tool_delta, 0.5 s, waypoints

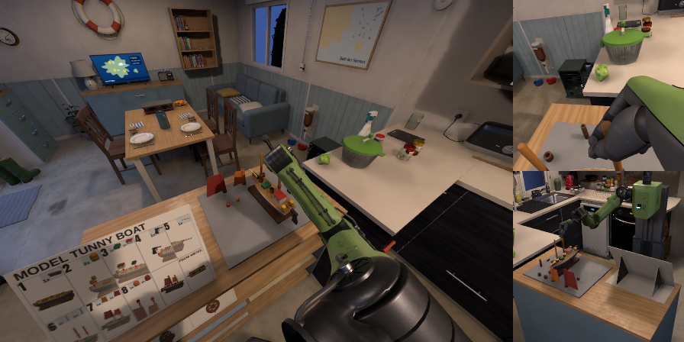R 89 442 571, -33 76 55, 89 6 45, 0, tips 12 38 126, 18 47 124, 6 45 63, -10 43 56. Base. Head -34 40. Camera 703, 0 64 76, 100 0 0

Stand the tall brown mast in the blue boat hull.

R491513506498500503500t503499499i498510502m500500506r500497508 B500500500
